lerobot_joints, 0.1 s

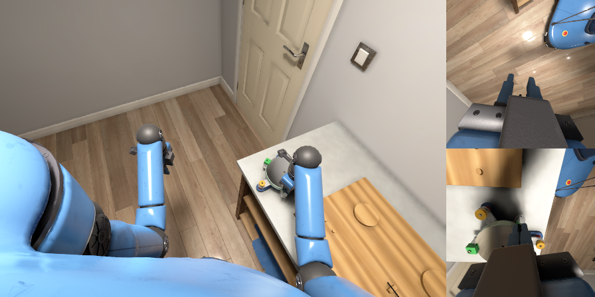R joints -15 10 99 0 -109 139, 479 -113 95, 0 0 -100, -83 56 0, 6. L joints 25 3 108 2 -109 -108, 419 363 98, 4 -2 -100, -99 -10 -4, 30. Torso joints 798. Base. Camera 97 22 852, 53 17 -83, 31 -95 0
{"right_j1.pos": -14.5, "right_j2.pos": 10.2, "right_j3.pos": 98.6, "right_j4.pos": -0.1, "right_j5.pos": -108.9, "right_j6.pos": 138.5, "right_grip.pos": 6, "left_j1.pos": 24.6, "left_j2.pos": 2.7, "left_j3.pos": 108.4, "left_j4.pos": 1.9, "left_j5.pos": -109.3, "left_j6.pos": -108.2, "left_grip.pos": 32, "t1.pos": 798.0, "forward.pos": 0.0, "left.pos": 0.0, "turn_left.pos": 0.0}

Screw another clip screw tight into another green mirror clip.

{"right_j1.pos": -14.5, "right_j2.pos": 10.4, "right_j3.pos": 98.1, "right_j4.pos": -0.1, "right_j5.pos": -108.7, "right_j6.pos": 165.0, "right_grip.pos": 22, "left_j1.pos": 24.6, "left_j2.pos": 2.8, "left_j3.pos": 108.3, "left_j4.pos": 1.9, "left_j5.pos": -109.3, "left_j6.pos": -108.2, "left_grip.pos": 32, "t1.pos": 797.9, "forward.pos": 0.0, "left.pos": 0.0, "turn_left.pos": 0.0}
